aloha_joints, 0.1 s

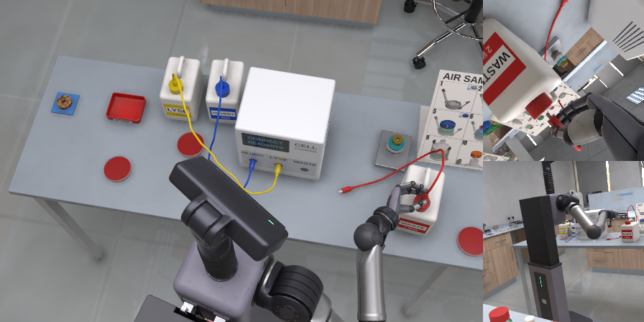R joints 160 136 11 135 -11 52 147, 467 -352 1047, 54 -83 -15, 82 56 -11, 10, tips 14 28 105, 17 51 105, 3 50 106, -10 45 102. Torso joints 845. Base. Camera -214 -244 2538, 36 22 -91, 41 -91 -6
[2.785, 2.367, 0.189, 2.349, -0.200, 0.912, 2.563, 0.12, 0.014, 0.028, 0.105, 0.017, 0.051, 0.105, 0.003, 0.050, 0.106, -0.010, 0.045, 0.102, 0.845, 0.000, 0.000, 0.000]

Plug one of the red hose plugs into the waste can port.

[2.770, 2.347, 0.171, 2.336, -0.234, 0.901, 2.611, 0.00, 0.014, 0.044, 0.099, 0.017, 0.042, 0.102, 0.004, 0.043, 0.104, -0.011, 0.044, 0.101, 0.845, 0.000, 0.000, 0.000]
